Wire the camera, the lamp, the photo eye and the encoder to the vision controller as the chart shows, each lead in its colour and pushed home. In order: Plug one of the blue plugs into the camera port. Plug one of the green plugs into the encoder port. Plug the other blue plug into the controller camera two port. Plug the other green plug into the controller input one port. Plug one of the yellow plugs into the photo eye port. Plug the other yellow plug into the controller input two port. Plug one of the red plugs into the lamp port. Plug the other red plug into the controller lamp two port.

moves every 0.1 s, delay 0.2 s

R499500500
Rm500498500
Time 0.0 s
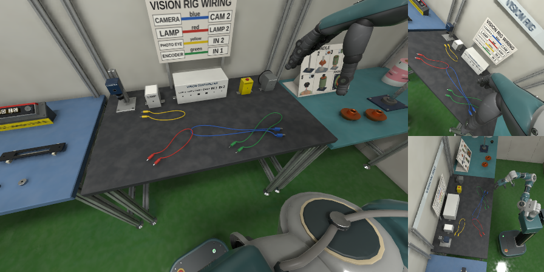C550 R555538322500600500454500589096t515488623i521606624m504606625r487607622l472604602e614534251

Ri498500500m500481499r500489501l500498501
R498499499i496500500m500456485r500458494l502476507
Ri495500500m502445462r502436467l506446496
Rm502458456r503448447l507439468
Ri498500500m502482468r502476456l504462454
Rl502488463
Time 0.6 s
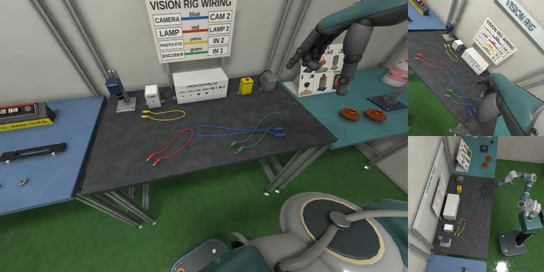C550 R554538322500600500454500589076t515488623i517605624m505553600r488551604l476564606e614534251

Rm500499494l500500483
Rm500500496r500501495l501500495
Rr500501496 B502497500
Rm500500498l500500499 B509490500
Rl500500499 B518480500
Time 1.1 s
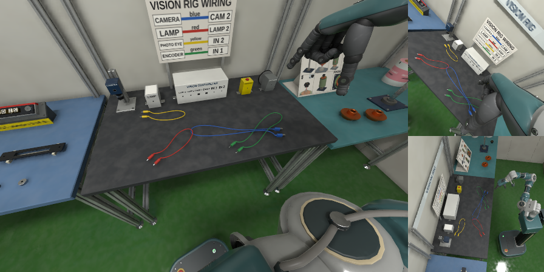C550 R554538322500600500454500589072t515488623i516605624m506544575r490540568l479539560e614534251

B526470499
B533463499
B537458500
B539456500
B537457499
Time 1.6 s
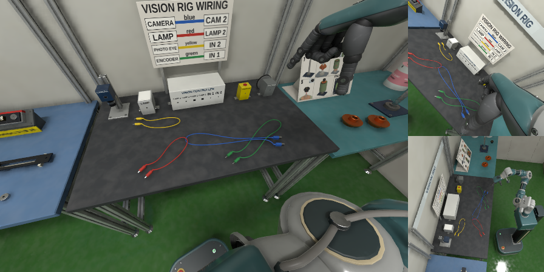C550 R555539323500600500454500589072t515488623i516605624m506544574r490540566l479539560e613534249

B535461499
B530466499
B523474500
B514483500
B506493500
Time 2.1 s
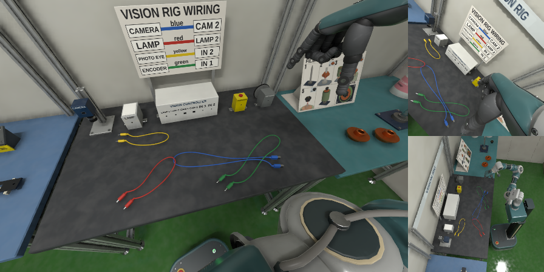C551 R554539322500600500454500589072t515488623i516605624m506544574r490540566l479539560e613534248

hold
hold
hold
hold
hold
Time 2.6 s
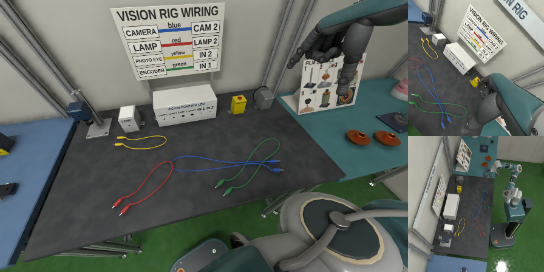C550 R554538322500600500454500589072t515488623i516605624m506544574r490540566l479539560e614534251

hold
hold
hold
hold
hold
R499495500e500496499
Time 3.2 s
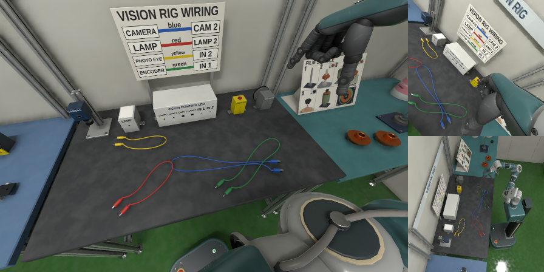C550 R554538322500600500454500589072t515488623i516605624m506544574r490540566l479539560e614534251

R499487500e500488499
R498478499e500481501
R498473499e500478502
R498474500e500478501
R499478500e500480500
R499479500e501481499
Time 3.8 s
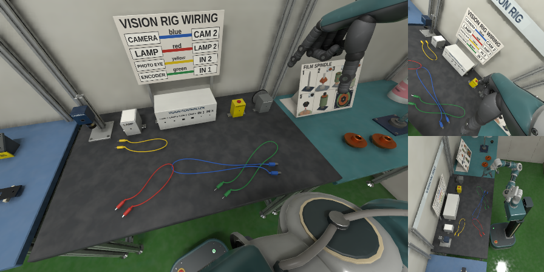C550 R554537322500600500454500589072t515488623i516605624m506544574r490540566l479539560e614533251

R499482499e501482498
R498490499e501488497
hold
R499500500
hold
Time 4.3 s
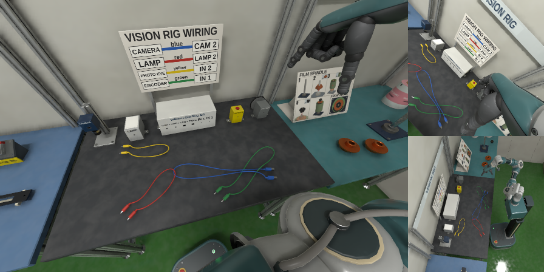C550 R554538322500600500454500589072t515488623i516605624m506544574r490540566l479539560e614534251

hold
hold
hold
R498501502
R497504506
R496508511e499497504
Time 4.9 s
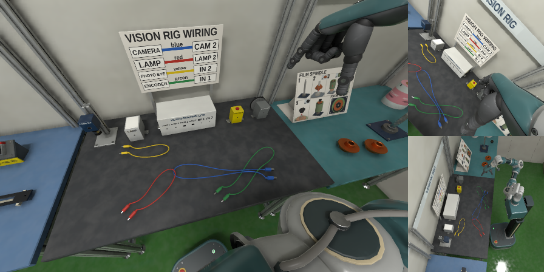C550 R554538322500600500454500589072t515488623i516605624m506544574r490540566l479539560e614534251

R495512515499501499500
R494517518e498495507
R493521521499500499500e498495509
R493526524499500498500
R493531526499500498500e497495513
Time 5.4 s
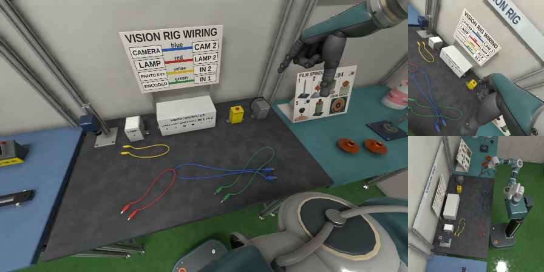C550 R553545329501600499455502589072t515488623i516605624m506544574r490540566l479539560e613532254

R493537526499500498500e496494512
R494542526498499498500e496494514
R494548524498499497500e496495517
R494555522498498497500e496496518
R495562518498497497500e496497519
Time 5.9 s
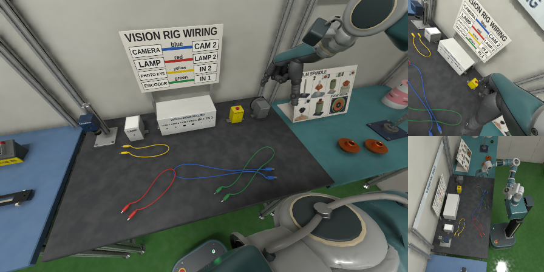C550 R550563343504600495454507588072t515488623i516605624m506544574r490540566l479539560e612529261

R497568512498496497500e495498520
R499573506499496497500e495499520
R501573502500497498500e495500519
R504569498502498500500e494499516
R506564492503498502500e494498513
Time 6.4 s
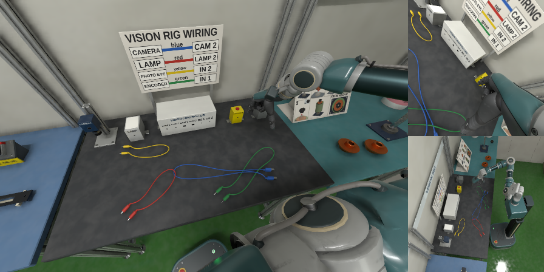C551 R549599350510599491449513585072t515488623i516605624m506544574r490540566l479539560e609529272

R506560483502497504500e495498512
R504557473501496506500e495499512
R499548470502493509500e496500511
R487526479507488513500
R471499494514482517500
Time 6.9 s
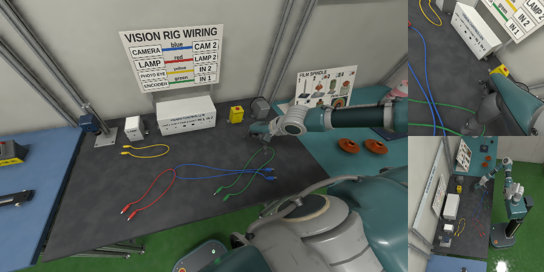C551 R552631343504600493444508582072t515488623i516605624m506544574r490540566l479539560e607528280

R458479501518477520500e502506501
R455471495518474521500
R456470481514470521500e503508499
R462472469511468519500e503510498
R469476457507465517500e503511498
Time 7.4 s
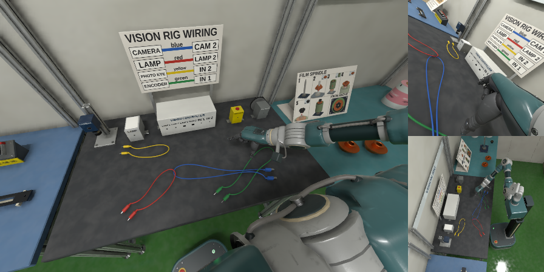C551 R533626340470595514421468553072t515488623i516605624m506544574r490540566l479539560e607531281

R479482449504463514500e503511500
R487488445503461510500e503513502
R493496445504460506500e502516505
R499504448506460503500e501520508
R506509454508460501500
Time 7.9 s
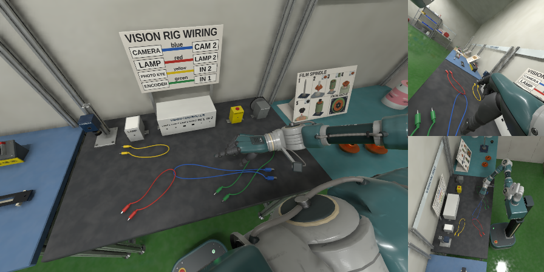C550 R520616315444583494417444493072t515488623i516605624m506544574r490540566l479539560e609536280

R513512460508461499500e499520510
R519516466507462496500
R525517474508463493500
R529518482508465491500e496518512
R531518491508467490500
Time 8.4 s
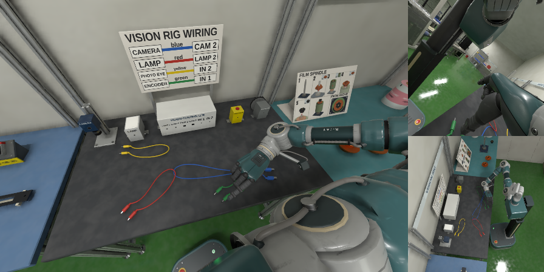C551 R527622292459586469443450435072t515488623i516605624m506544574r490540566l479539560e609545284

R532517499509469489500
R533515505509471487500
R531512511509474486500
R529509517510477486500
R526507520510479486500
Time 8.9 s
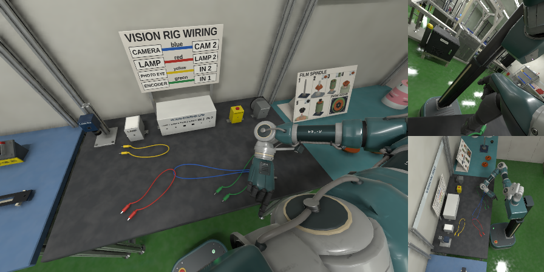C551 R546631290496595470481470407072t515488623i516605624m506544574r490540566l479539560e607553290

R523504522510481486500
R520501523510483486500
R517498523510485487500
R514496522509487488500e495504509
R512495521508489489500
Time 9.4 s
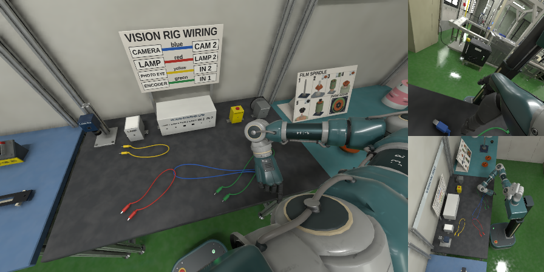C551 R561634302528596490509487401072t515488623i516605624m506544574r490540566l479539560e604558295

R510495519508491490500
R507495515507493492500
R505495512506494493500
R504495509504496495500
R502497506503497496500
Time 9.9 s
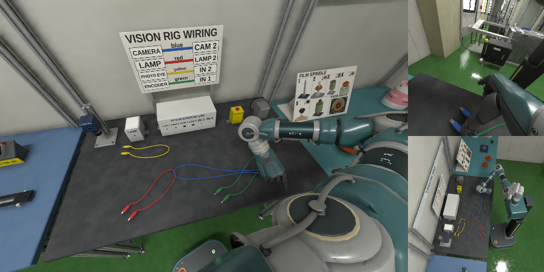C551 R567632313544589509524497403072t515488623i516605624m506544574r490540566l479539560e602561298

R501498503
R500499501501499499500
hold
hold
hold
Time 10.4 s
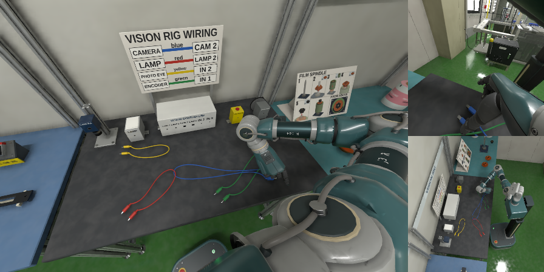C551 R569631316548587514528500404072t515488623i516605624m506544574r490540566l479539560e601562299

hold
R499499498
R499499497
R499499497
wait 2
R500502499500502500500t500502501i500498501
R500506499500504500500t500507501i500493501
R499509499500506500500t500512501i500489501
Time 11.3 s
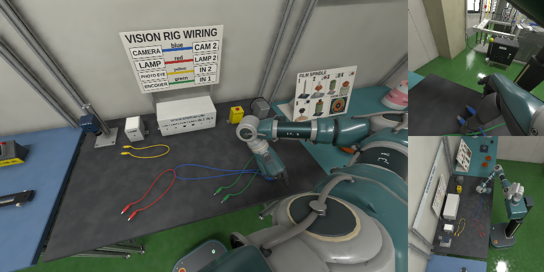C551 R568631316548587514528500404072t515488623i516605624m506544574r490540566l479539560e601562299

R499511499501508500500t500514501i500488501
R499513500501509500500i500487500
R499513500500509500500i499487500
R499513499500508500500t500503498i500488500
R499513499500508500500t500508499i500488500
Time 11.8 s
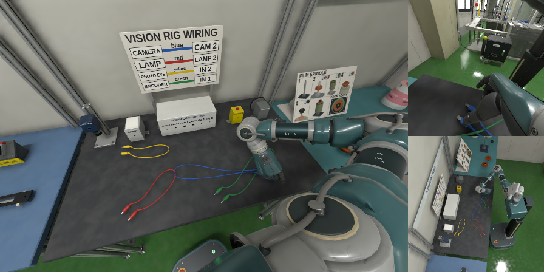C551 R568636316549587509517500401048t515503626i516590625m506544574r490540566l479539560e600564300

R499513499500509500500t500511500i500488500
R499512500500509500500t500511500i500488500
R499510500501507500500t500511500i500495500
R499507499501504500500t500510500i500495500
Rt500510500i500497500
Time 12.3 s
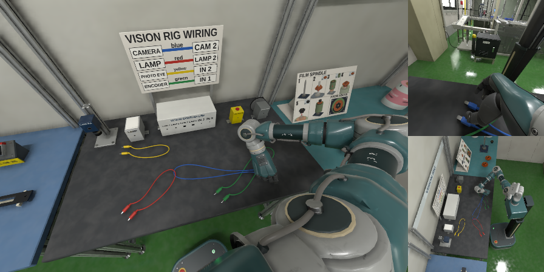C551 R568643316550586500501499400028t515514624i515571625m506544574r490540566l479539560e599566301

Rt500501499i500495499r500500499
Rt501510497i502486496m500500498r500500497l500501498
R500500499t500503500i500499500m500500501r500500499l501500500
Rt500506499i500496499m501500500
Rt499496502i498507502m500500501r500500501l500500501
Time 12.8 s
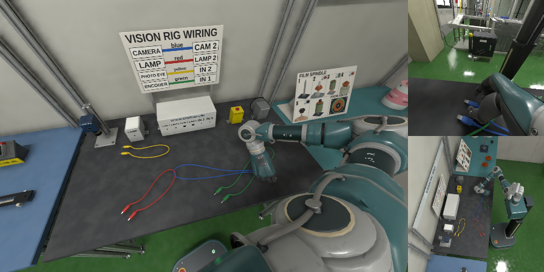C551 R568645316550586499497500400013t515525624i516563624m506544574r490540565l478539559e598567301

R499502499t499499500i499501500
R500504499500501501500t500506499i500495499m500500498r500500499l500500499
R500506499t500501500i500502500m500500501r500500501l501500500
R500507500m500500501
R500508499i499506501r500500501l500500501
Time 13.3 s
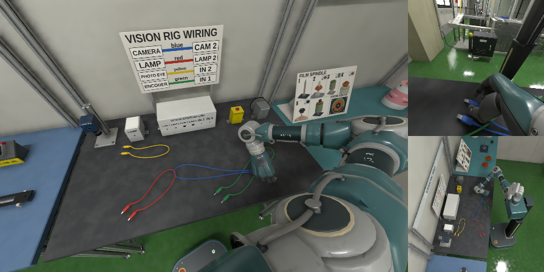C551 R568646316550587499497500400009t515529624i515562624m506544574r490540565l478539559e598567302

R500508499
R499507499
R498505499
R499502498
hold
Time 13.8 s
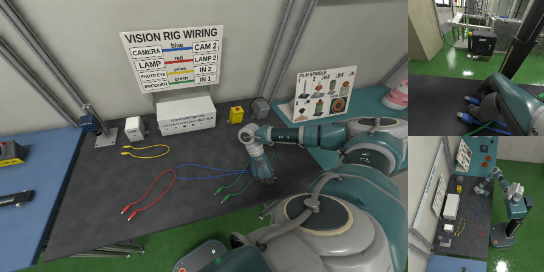C551 R568650316550587498497500400011t515528624i515565625m506544575r490540566l478539560e597569302

hold
hold
hold
Rt500505500i500496500
hold
hold
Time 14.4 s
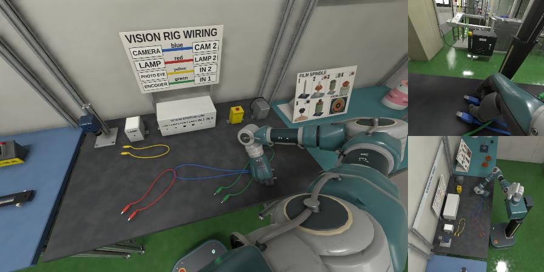C551 R568651316550587498497500400011t515528624i515565625m506544575r490540566l478539560e597569302

Rt500504500i501496500
hold
Rt500503500i500496500
Ri500498500
Rt501509497i501491497m500500498r500500499l501500499
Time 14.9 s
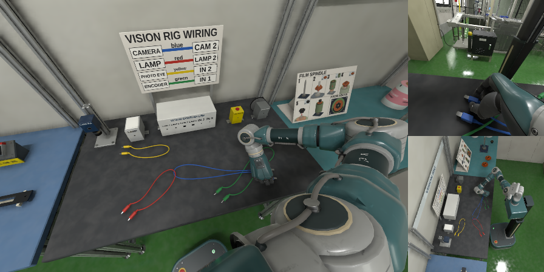C551 R568651316550587498497500400002t515535624i516560625m506544575r490540566l478539560e597569302

Rt502520492i504481492m500500497r500500497l501500497
Rt503528487i505473486m500500497
Rt503526488i505474487m500500497r500500497l501500497
Rt503526488i503473487m500500497r500500497l501500497
Rt504526488i504474487m500500497
Rt505526488m500500497r500500497l500500498
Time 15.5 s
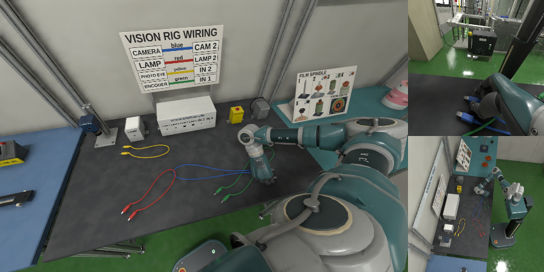C551 R568651316550587498497500400000t514537623i517558625m506544571r490540563l479539557e597569302

Rm500500497r500500497l500500498
R499498499
R499496498m500500497r500501497l500501498
R500493498
R500490499
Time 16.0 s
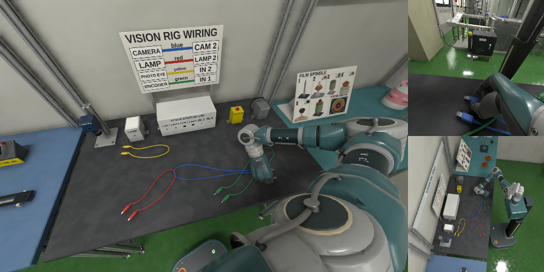C551 R568651316550587498497500400000t514538623i517558625m506544567r490540559l479539553e597569302

R499489499m500501498r500501499l500501499
R498489500
R497489500
R495488501r499501499l500501500
R494490500
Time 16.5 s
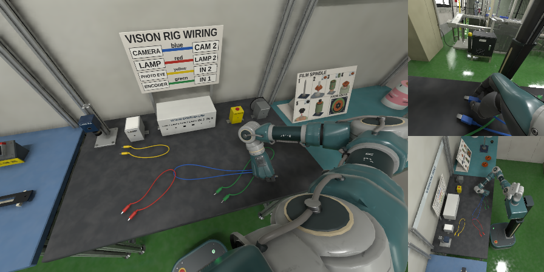C551 R568647316550587498497500400000t514538623i517558625m506545563r490541557l478541551e598567301

R495493500
R497496500
hold
hold
hold
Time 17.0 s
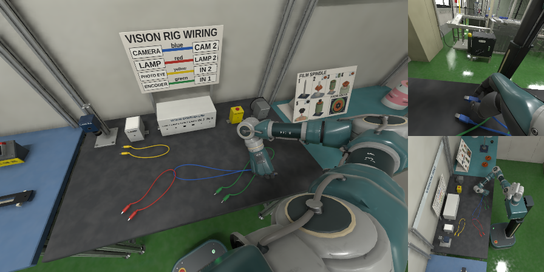C551 R566642317550587498497500400000t514538623i517558625m507545563r490542556l478542551e598567302

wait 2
R492496502501498502500
R484493506503495505500
R476490510506492508500t506526488r500501500
R470488512507491510500
R467487513507491511500
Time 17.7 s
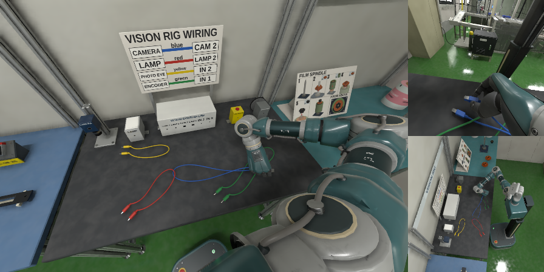C551 R561641319546589503501503400000t515538623i517558625m507545563r490542556l478542551e597567302

R465487513507490511500
R465488513507490511500
R464488512507490511500
R464489511508491511500
R464490510508490512500
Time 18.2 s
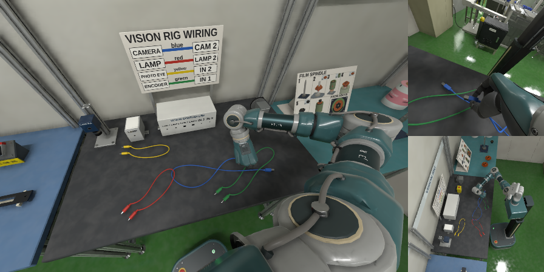C551 R543635327525594521516517403000t516537623i517558625m506545563r490543556l478542551e594569306

R464491510507490512500
R463491509507490511500e489501510
R462493508507491511500
R461493507507491511500
R461493506508490511500
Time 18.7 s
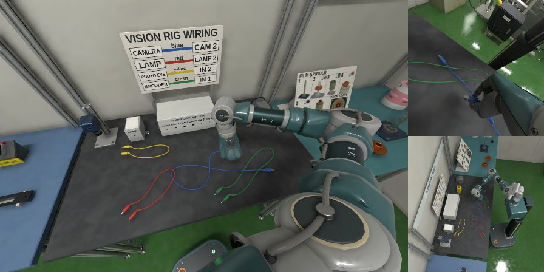C551 R523630334501593536528534410000t516537623i517558625m507545563r490543556l478542551e588571312

R460493505508490512500
R460494506507490512500
R459494506507490511500
R458495506508490511500
R458495506508490511500
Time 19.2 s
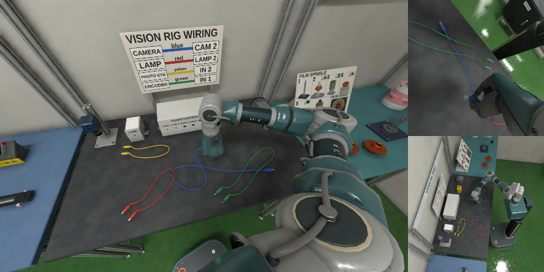C551 R502627338475586545534551421000t516537623i517558625m507545563r490543556l478542551e580574317

R458495506507490511500
R458495505507491512500
R458496504507491512500
R459497503508490511500
R458497503508490511500
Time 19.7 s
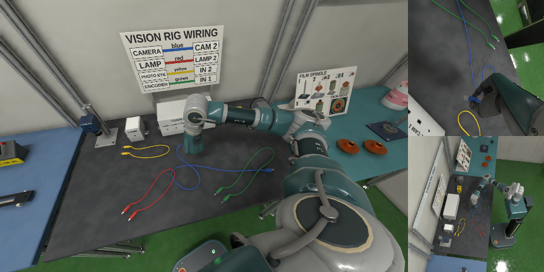C551 R479624342451572549534568435000t516537623i517558625m507545563r490543556l478542551e570579322

R457498503507490511500
R456498502507490511500e481507505
R456499501507491511500
R456499499507491511500
R455499498507491511500
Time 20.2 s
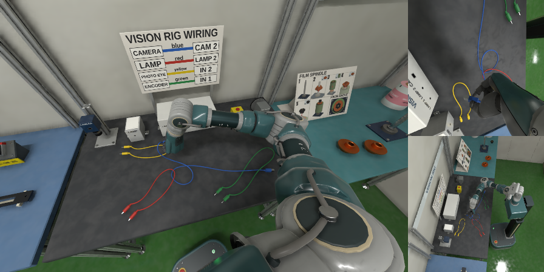C551 R456622344430554547530582451000t516537623i517558625m507545563r490543556l478542551e560584325

R454498497508491511500
R453499497507490511500
R452500496507490511500
R452500497507491511500
R453500497507491511500
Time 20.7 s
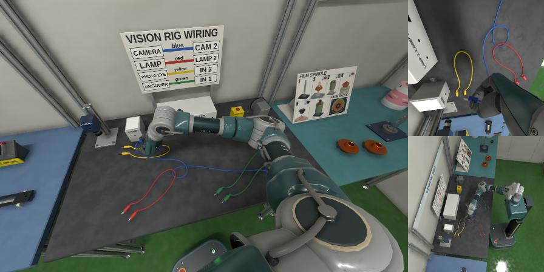C551 R431621344414533539520592466000t516537623i517558625m507545563r490543556l478542551e547590326

R454501499507491511500
R454502501507491510500
R453502502506493509500e466503498
R453501502504495506500
R453501503502497504500
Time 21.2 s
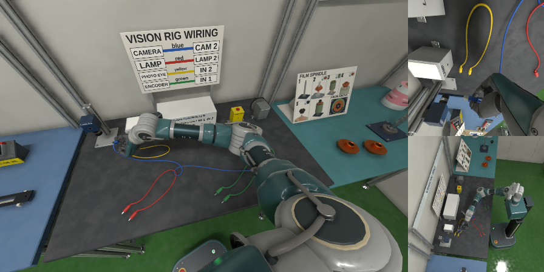C551 R406621344405512527506598480000t516537623i517558625m507545563r490543556l478542551e531596325

R453501504501498502500
R455502505502498502500t503527488i505473487
R464501503
R475501501501499501500
R487500500
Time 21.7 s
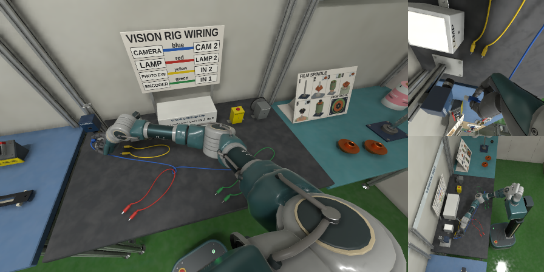C551 R382621346403505522501599484000t515537623i516558625m507545563r490543556l478542551e510594322

hold
hold
hold
hold
hold
